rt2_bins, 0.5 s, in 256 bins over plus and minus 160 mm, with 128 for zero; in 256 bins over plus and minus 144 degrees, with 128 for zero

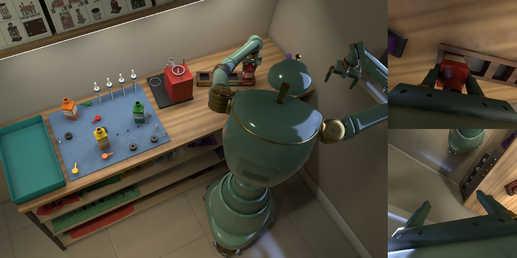R 397 -261 1186, 0 0 -100, 0 100 0, 110. L 601 191 905, 0 0 -100, -37 93 0, 56. Base. Camera -911 89 2451, 53 15 -83, 32 -95 4

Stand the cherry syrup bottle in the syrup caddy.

0 128 128 128 128 128 128 0 128 128 128 128 128 128 91 128 128 128
